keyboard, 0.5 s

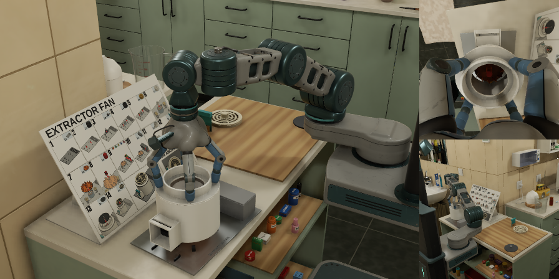R -59 634 990, 1 100 0, -12 0 99, 105, tips 0 -63 157, 63 0 158, 0 62 158, -61 0 158. Base. Camera 797, -1 47 88, 100 1 0

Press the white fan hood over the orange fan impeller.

> d1 f6 x15
